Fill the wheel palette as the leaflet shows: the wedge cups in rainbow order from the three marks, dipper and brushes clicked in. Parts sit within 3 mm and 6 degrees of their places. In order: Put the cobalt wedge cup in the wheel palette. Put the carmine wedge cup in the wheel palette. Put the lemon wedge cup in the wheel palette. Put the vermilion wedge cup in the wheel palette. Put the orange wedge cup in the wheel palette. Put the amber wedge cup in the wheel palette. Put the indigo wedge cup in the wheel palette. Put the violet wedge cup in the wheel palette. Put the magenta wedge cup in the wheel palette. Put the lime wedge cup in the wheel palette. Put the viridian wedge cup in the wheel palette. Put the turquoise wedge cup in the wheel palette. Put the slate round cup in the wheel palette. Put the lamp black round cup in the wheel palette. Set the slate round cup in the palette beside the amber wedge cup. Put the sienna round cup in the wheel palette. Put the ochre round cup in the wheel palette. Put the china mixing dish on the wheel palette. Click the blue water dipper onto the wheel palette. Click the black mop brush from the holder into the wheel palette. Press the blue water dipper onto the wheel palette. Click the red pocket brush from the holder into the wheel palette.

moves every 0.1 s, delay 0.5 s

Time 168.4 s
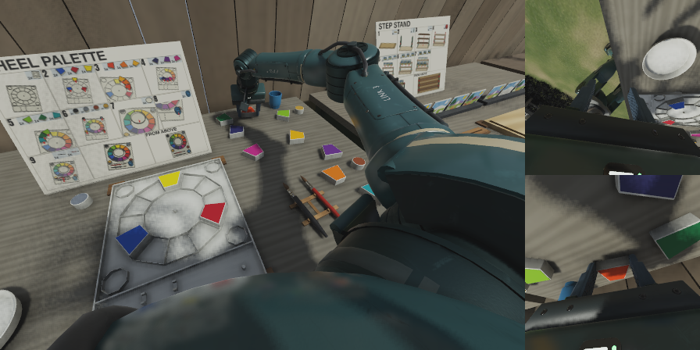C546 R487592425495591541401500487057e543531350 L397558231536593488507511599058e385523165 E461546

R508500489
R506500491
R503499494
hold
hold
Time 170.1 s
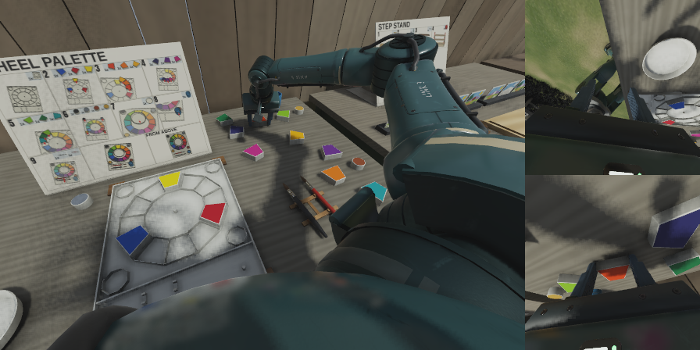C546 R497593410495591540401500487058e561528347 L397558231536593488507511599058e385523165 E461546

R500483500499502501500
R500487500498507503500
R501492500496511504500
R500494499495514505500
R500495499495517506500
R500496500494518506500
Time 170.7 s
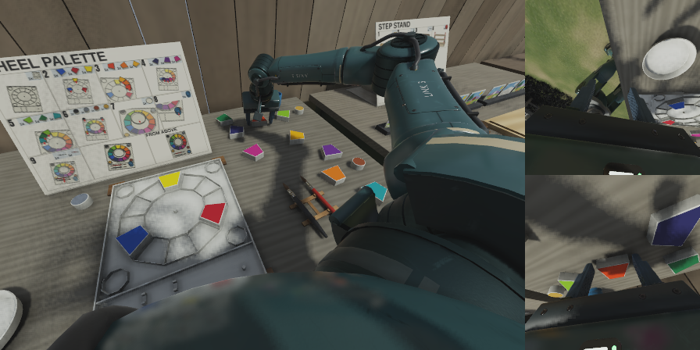C546 R497591410495591540401500487068e562527347 L397558231536593488507511599058e385523164 E461546

R501497501494518505500
R500497500494517505500
R500497500495517505500
R500497502495518505500
R500498502494518504500
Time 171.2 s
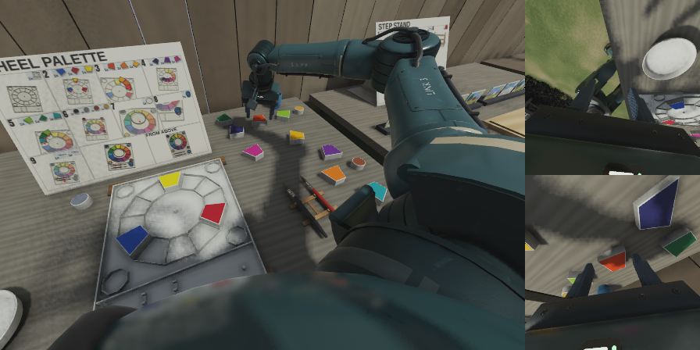C546 R497586410495593535401492508068e561526347 L397558231536593488507511599058e385523165 E461546

R499498502494518504500
R499498503495517503500e488497502
R499499504495518503500
R499500503495518503500
R500501503495518502500
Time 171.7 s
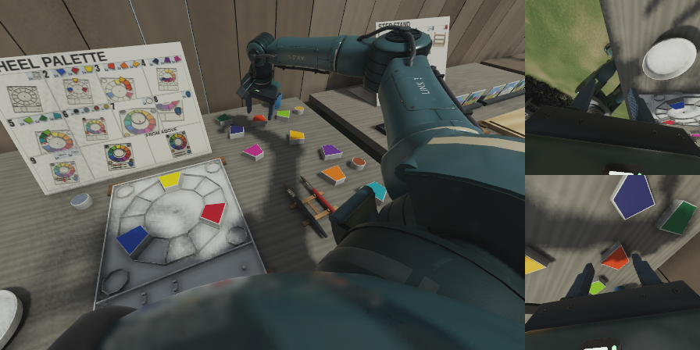C546 R497584410496596527410486540068e557526348 L397558231536593488507511599058e385523165 E461546

R500501503495518502500
R499501503495518502500
R500501503495518502500
R500501503495518501500
R500501504495518501500
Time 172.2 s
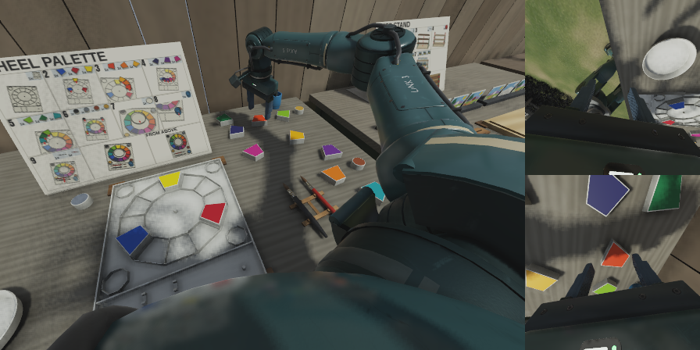C546 R497583412498598517429486569068e551525349 L397558231536593488507511599058e385523165 E461546

R499501503495518500500
R500500502496516500500
R500500502497514500500
R500500502497511500500
R499501502497508500500
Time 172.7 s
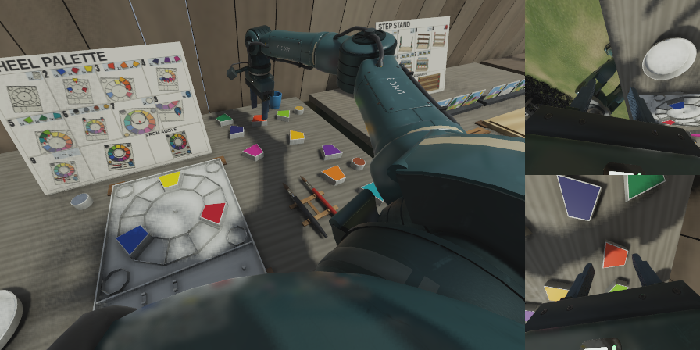C546 R497584413499600509456492589068e545526350 L397558231536593488507511599058e385523165 E461546

R499501501499505500500
R500500500500503500500
hold
hold
hold
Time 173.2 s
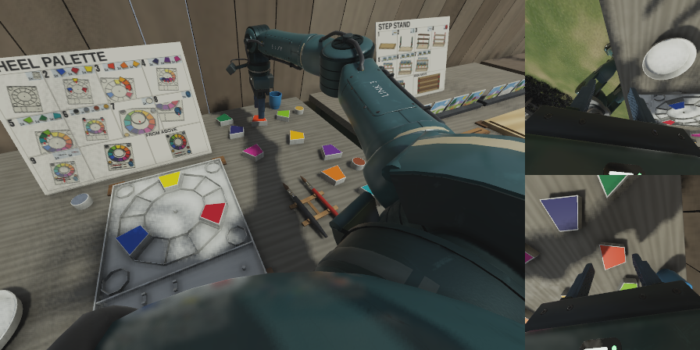C546 R497584415500600501482499598068e537528350 L397558231536593488507511599058e385523164 E461546

R500503500
R500506500
R501511501
R501513501
R500513501
R499512501500501500500
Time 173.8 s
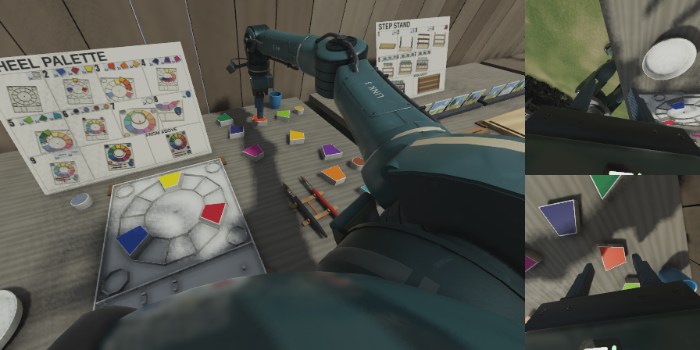C546 R497584415500600500487500599068e535529350 L397558231536593488507511599058e385523164 E461546

R499510501
R500507500
R500504500
hold
hold
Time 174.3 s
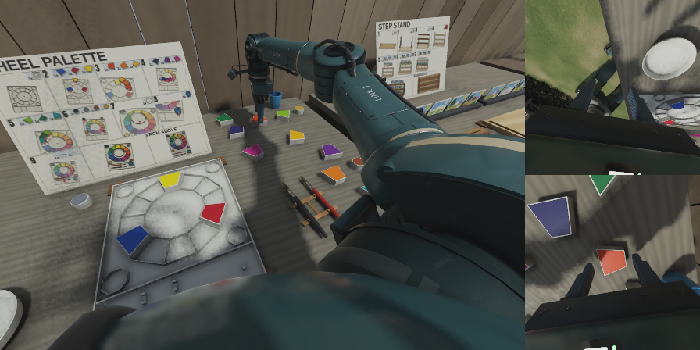C546 R497589415500600500487500599068e535531350 L397558231536593488507511599058e385523164 E461546

hold
R500500500500500500497
hold
R500500500500500500497
hold
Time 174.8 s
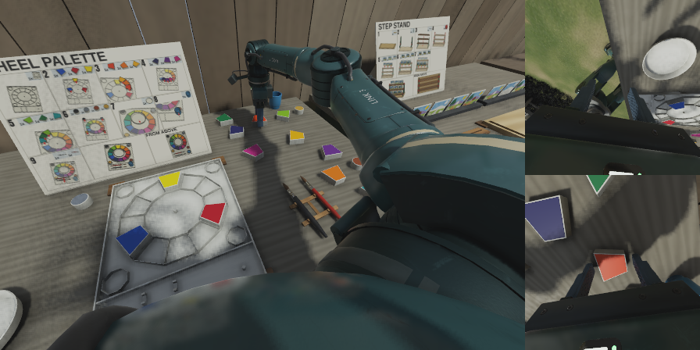C546 R497593415500600500488500599068e534533350 L397558231536593488507511599058e385523164 E461546

R500500500500500500497
hold
R500500500500500500497
hold
R500500500500500500497
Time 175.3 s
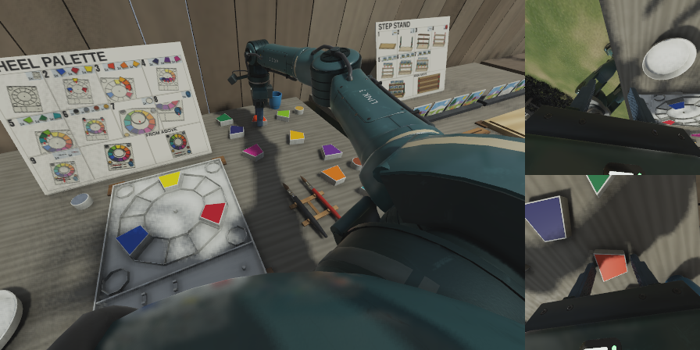C546 R497593415500600500488500599062e534533350 L397558231536593488507511599058e385523164 E461546

hold
R500500500500500500497
hold
R500500500500500500497
hold
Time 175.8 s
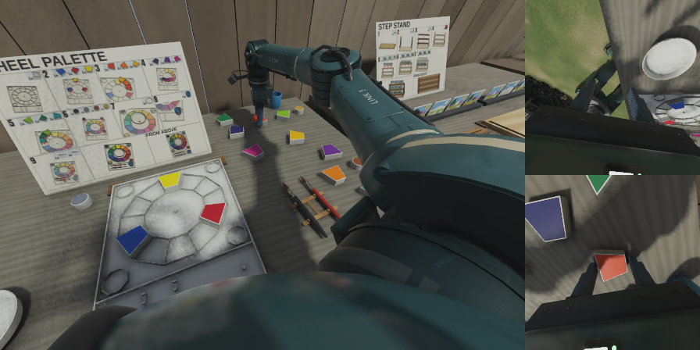C546 R497593415500600500488500599056e534533350 L397558231536593488507511599058e385523164 E461546

R500500500500500500497
hold
R500500500500500500497
hold
hold
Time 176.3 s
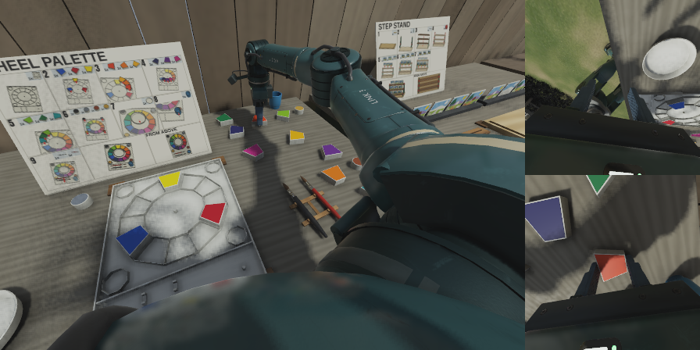C546 R497593415500600500488500599047e534533350 L397558231536593488507511599058e385523164 E461546

R501491500
R500482500
R500474497500498500500
R498472493500494500500
R496478483500489500500
R493487474500484500500
R492494469500481500500e525488498
R491498468500480500500
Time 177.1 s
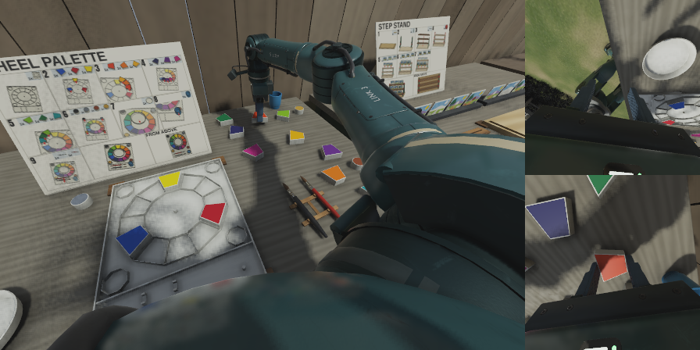C546 R497588415500600500488500599046e535531350 L397558231536593488507511599058e385523164 E461546

R491499468499481500500
R491499468499481500500
R490499469499481500500
R490499469499481500500
R491498469500482500500
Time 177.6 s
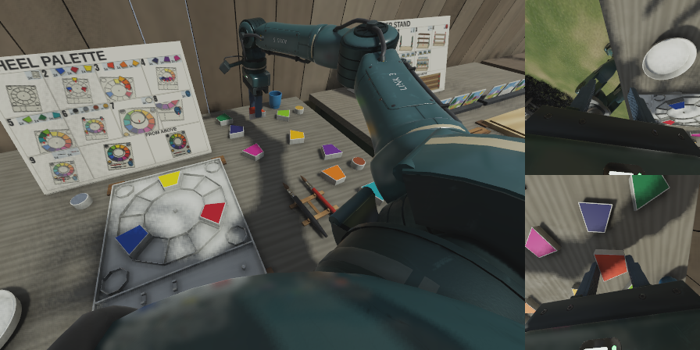C546 R494579404500600501463499593046e545523349 L397557231536593488507511599058e385523165 E461546

R492498469500481500500
R491498468500481500500
R491499467499481500500
R491500467499481500500
R491500467499481500500
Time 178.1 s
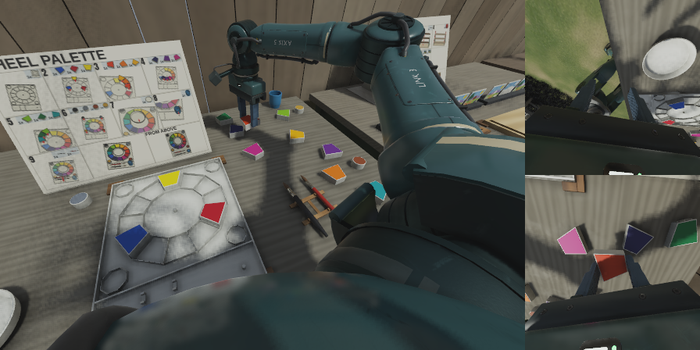C546 R489578387500600500433500575046e552521348 L397557231536593488507511599058e385523165 E461546

R490499467500481500500
R490499467500481500500e497494500
R490499468500481500500
R491499468499481500500
R492499468499481500500
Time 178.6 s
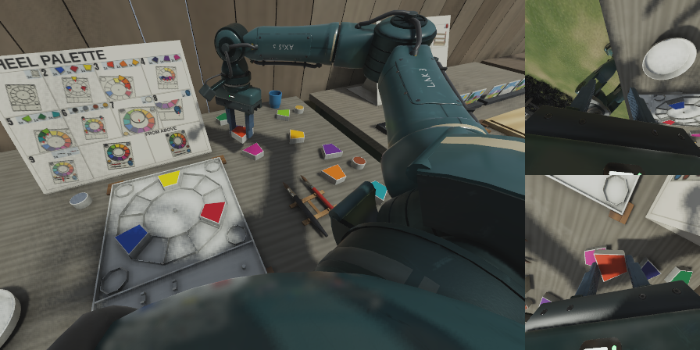C546 R484578370500600500412500547046e556521347 L397557231536593488507511599058e385523165 E461546

R491499468500481500500
R491499468500481500500
R491499468499482500500
R490499468499482500500
R490500468500481500500
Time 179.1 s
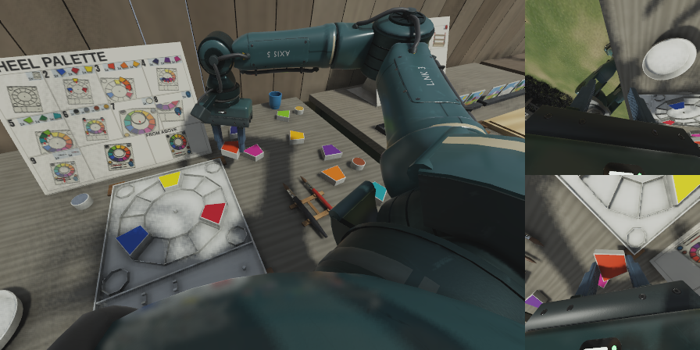C546 R479578353500600500401500514046e554520347 L397558231536593488507511599058e385523164 E461546

R491502468500481500500e484494500
R492505471500484500500
R495515479500490500500
R497524486
R499525493
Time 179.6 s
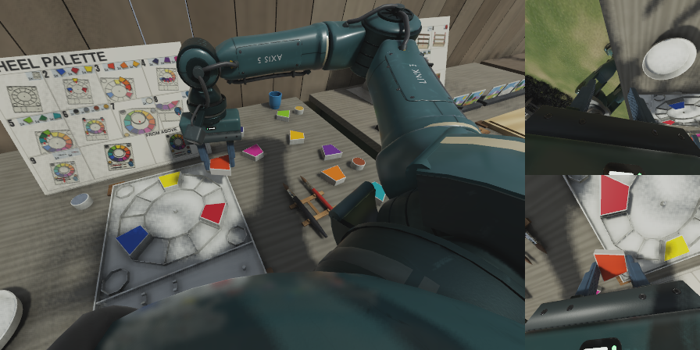C546 R474578336500600500402500480046e549519348 L397558231536593488507511599058e385523164 E461546

R500519497
R500510500
R500503500
hold
R500500500
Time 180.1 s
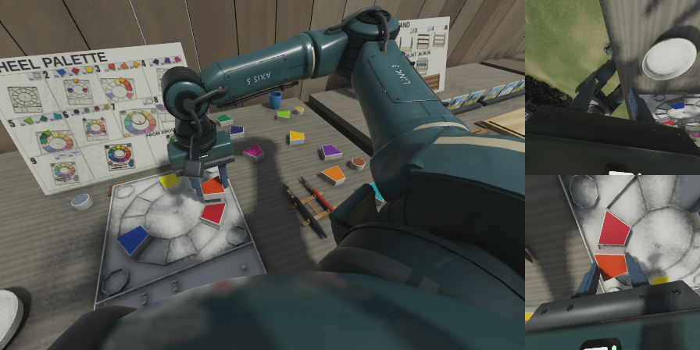C546 R471585324500600500408500461046e542519348 L397558231536593488507511599058e385523164 E461546

hold
R500501501
R499501502
R499501502
R499501502
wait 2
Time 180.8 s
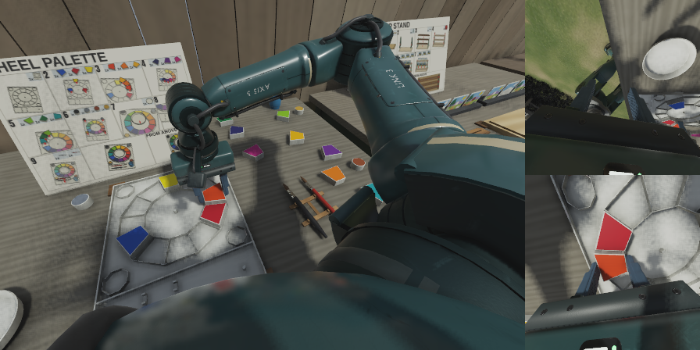C546 R471589324500600500408500461046e541522349 L397558231536593488507511599058e385523164 E461546

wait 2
R500501500
R499502500
R500503500
R500503500
R500504500
R499503500
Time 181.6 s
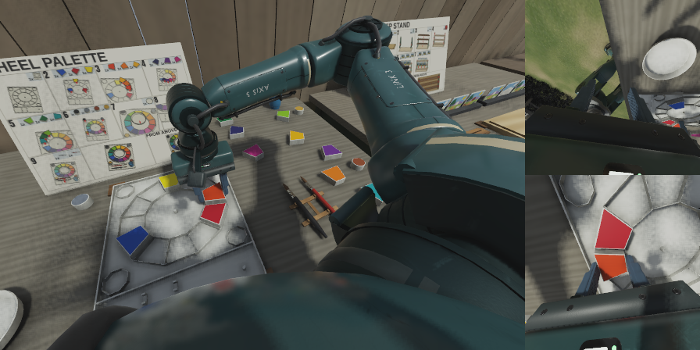C546 R471590325500600500408500461046e541522349 L397558231536593488507511599058e385523164 E461546

R499503501
hold
hold
R500501500500500500511
hold
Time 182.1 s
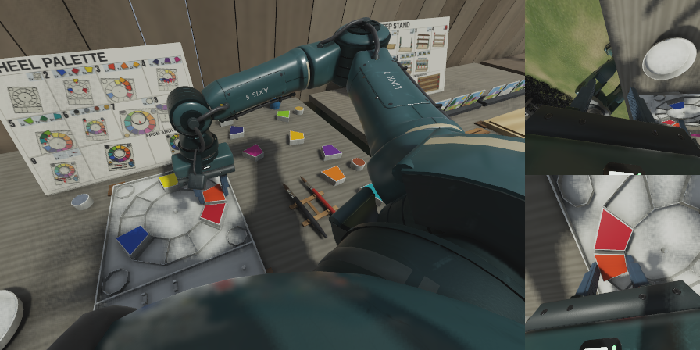C546 R471591325500600500408500461046e541523349 L397558231536593488507511599058e385523164 E461546

hold
hold
R500499500
R500497500
R501493501
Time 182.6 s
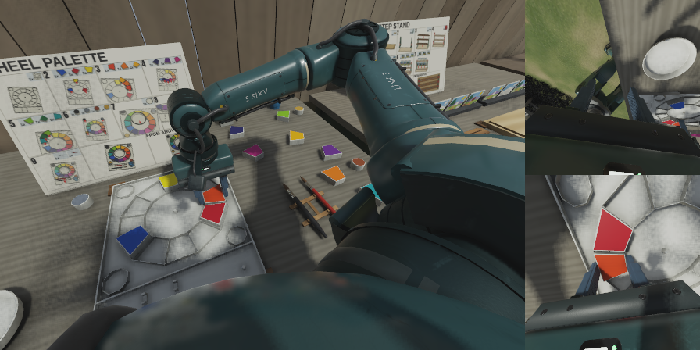C546 R470592325500600500408500461048e540523349 L397558231536593488507511599058e385523164 E461546

R501490500
R500489500
R499486500
R500486500
R500491500
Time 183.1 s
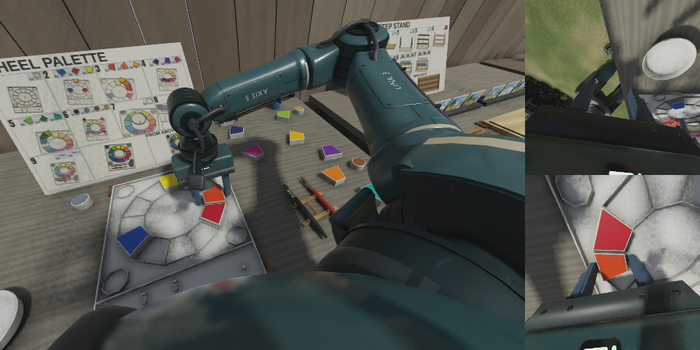C546 R471591325500600500408500461057e541523349 L397558231536593488507511599058e385523164 E461546

R500497500
hold
hold
R506498501500501500509
R513497503500503500500e514496498
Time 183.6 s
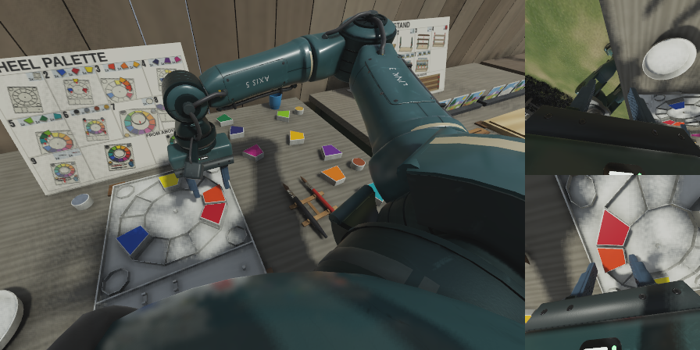C546 R471585325500600500408500461057e541521349 L397558231536593488507511599058e385523164 E461546

R518496505500508500500
R520495505500512500500
R524494506500515500500
R528493506500517500500
R529493507500518500500
R529493507500518499500
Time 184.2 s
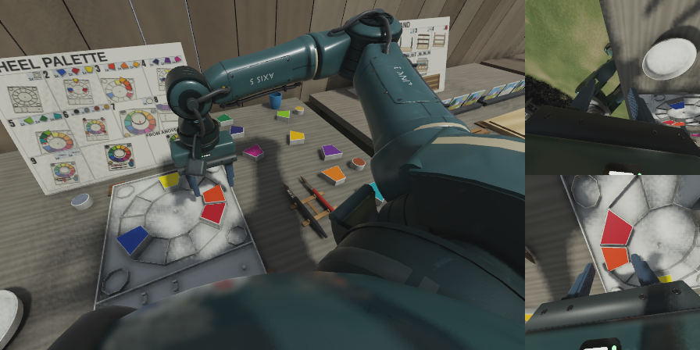C546 R473584325500600500407500463066e544520348 L397558231536593488507511599058e385523164 E461546

R529494507500518499500
R530494507500518500500
R530495506500519500500
R529496506500518500500
R528498506500518499500
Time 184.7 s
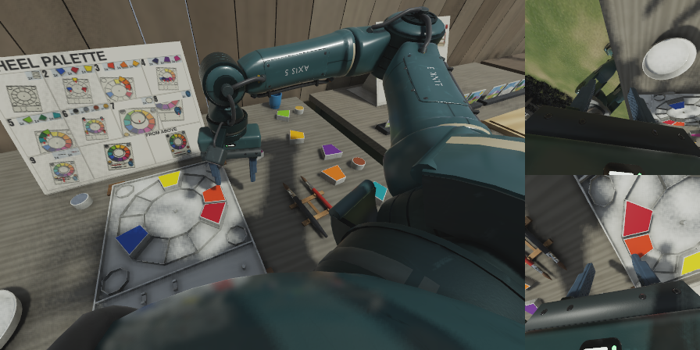C546 R486580329499600500401499489066e559520346 L397558231536593488507511599058e385523165 E461546

R528499507500518499500
R529499507500518500500
R529500507500518500500
R530502507500518500500
R529503507500518499500
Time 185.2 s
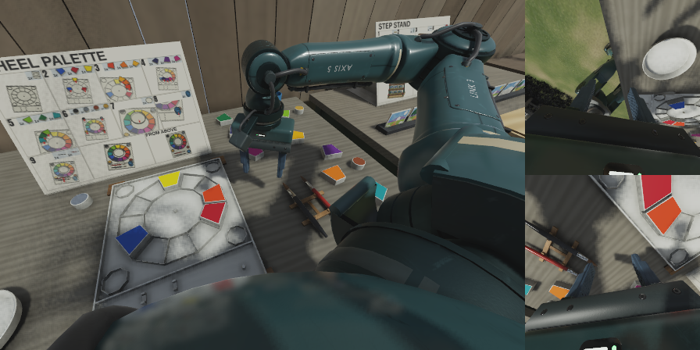C546 R502577332499600500403499523066e577524341 L397558231536593488507511599058e385523165 E461546

R528504508500518499500
R528505508500518500500
R530505508500518500500
R530505507500518500500
R529505508500518499500
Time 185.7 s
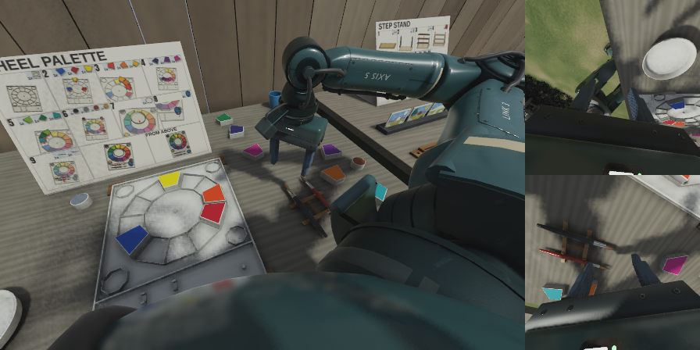C546 R517577336499600500416499553066e592532332 L397558231536593488507511599058e385523164 E461546

R527504507500517499500e513517479
R526504507500513500500
R524504506500509500500
R522504505
R517502504e507501486
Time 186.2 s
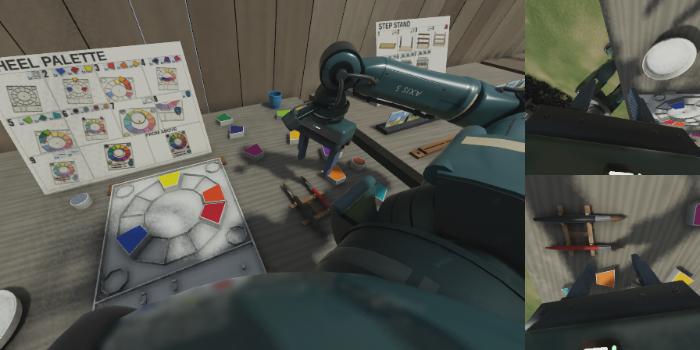C546 R532580340499600500438499578066e603540319 L397558231536593488507511599058e385523165 E461546

R510502502
hold
hold
hold
R500503500
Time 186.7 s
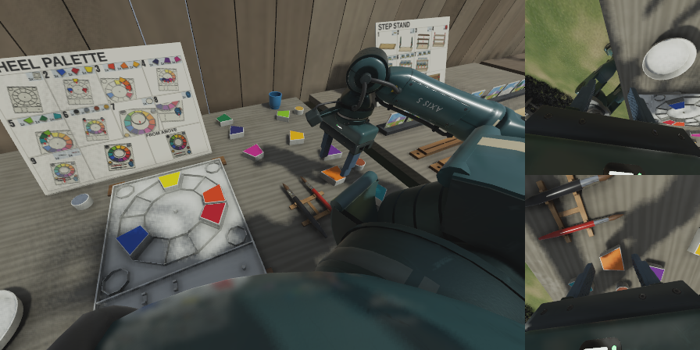C546 R546582343500600500455500589066e609548309 L397558231536593488507511599058e385523164 E461546

R500508500
R500513500
R500515499
R499515499
R500514499
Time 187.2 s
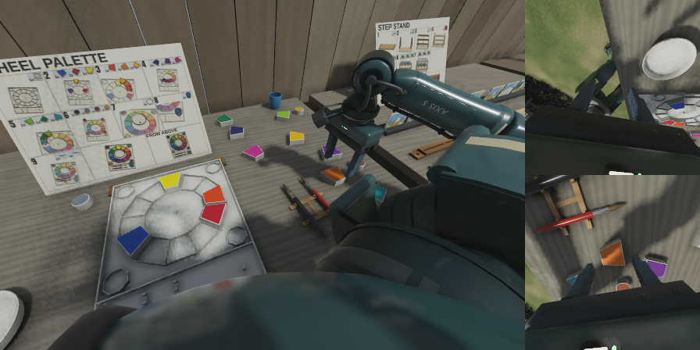C546 R548583344500600500455500589066e610548307 L397559231536593488507511599058e385523164 E461546

R500512500
R500509500
R500505500
hold
hold
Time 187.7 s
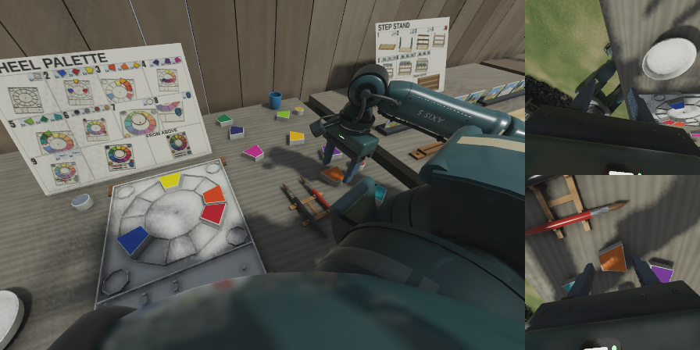C546 R548590344500600500455500589066e611548305 L397559231536593488507511599058e385523164 E461546

R500500500500500500497
hold
R500500500500500500497
hold
R500500500500500500497
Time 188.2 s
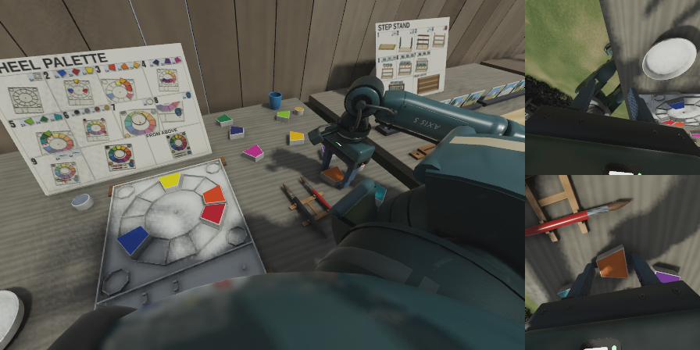C546 R548594343500600500455500589066e612548304 L397559231536593488507511599058e385523164 E461546

hold
R500500500500500500497
hold
R500500500500500500497
hold
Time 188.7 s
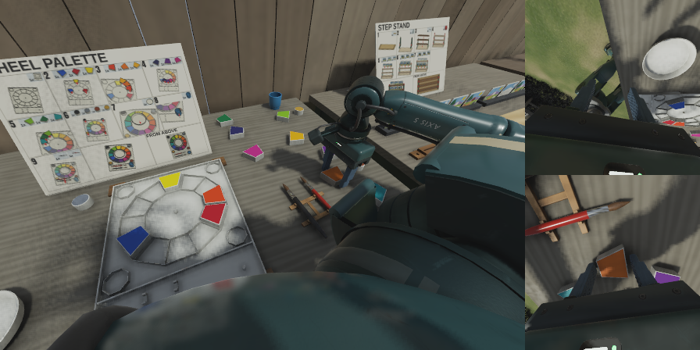C546 R548594343500600500455500589058e612548304 L397559231536593488507511599058e385523164 E461546

R500500500500500500497
hold
R500500500500500500497
hold
R500500500500500500497
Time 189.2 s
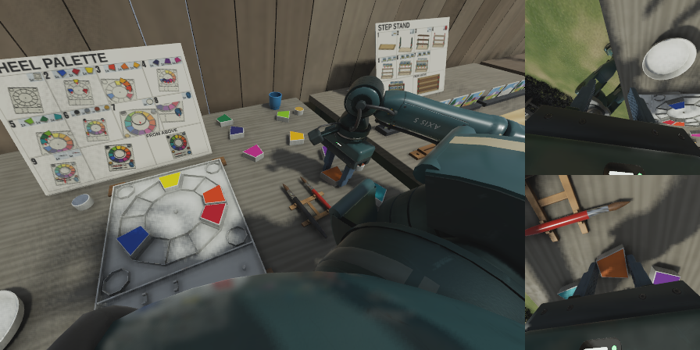C546 R548594343500600500455500589052e612548304 L397559231536593488507511599058e385523164 E461546

hold
hold
R500500500500500500497
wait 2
R500491500
R500482500
R495474499
R487470498500502500500e492497517
R473477497500508500500 Le500502500
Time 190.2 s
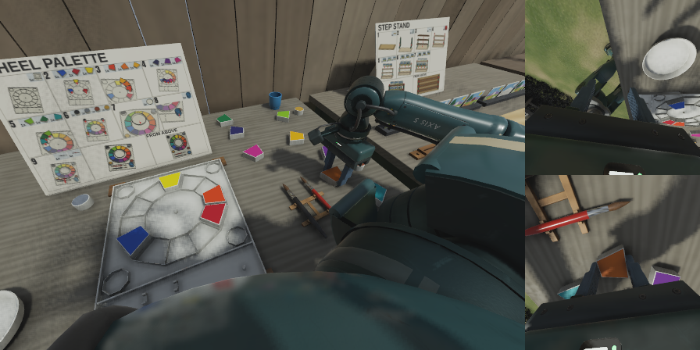C546 R548594343500600500455500589046e612548304 L397559231536593488507511599058e385523164 E461546

R461488496500515500500
R455495495500519500500
R454495495500519500500
R453496495500519500500
R452496495500519501500
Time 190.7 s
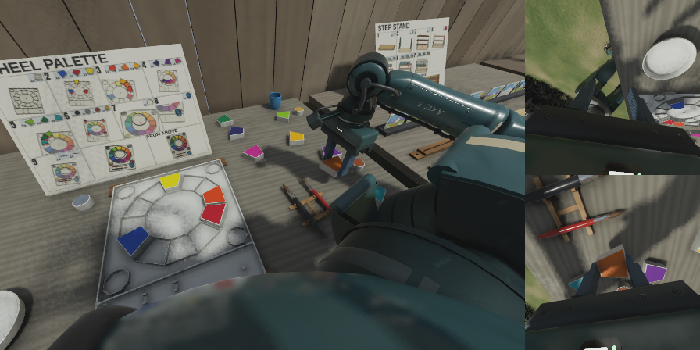C546 R544583343500600500457500590046e610548308 L397559231536593488507511599058e385524164 E461546

R452497495500520501500
R451497494500520501500
R452497495500520501500
R453497495500519501500
R453497496500519501500
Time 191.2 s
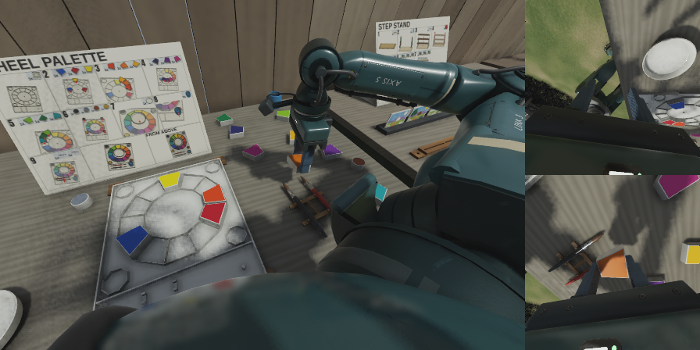C546 R521578340501600500489500599046e596535328 L397558231536593488507511599058e385523164 E461546

R453496496500519501500
R454497495500519500500
R453499493500519500500
R454500493500518501500
R456503493500516501500
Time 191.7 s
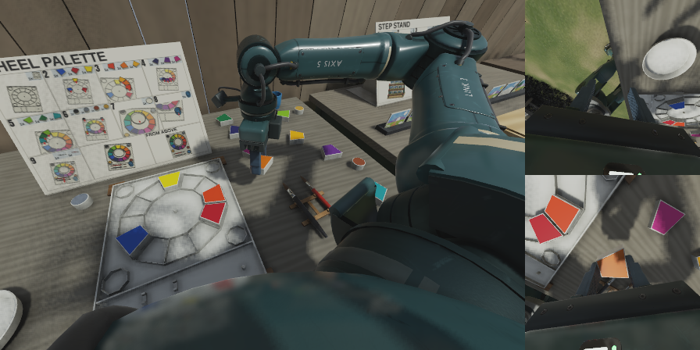C546 R495577337500600500525500597046e573523343 L397558231536593488507511599058e385523165 E461546

R468513496500510501500
R482522499e480504501
R493524501
R498519501
R500512500
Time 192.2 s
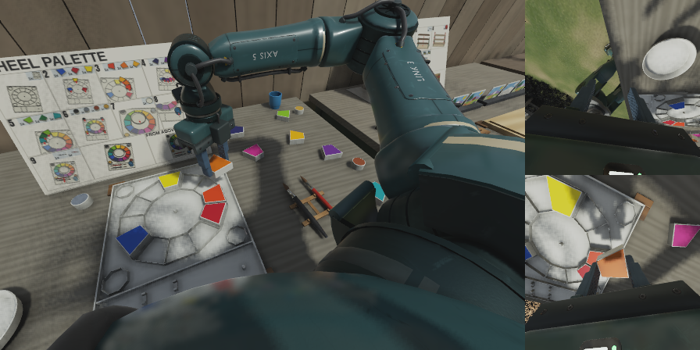C546 R471576334500600500555500583046e547517348 L397558231536593488507511599058e385523165 E461546

hold
hold
hold
R500501500
R499503501
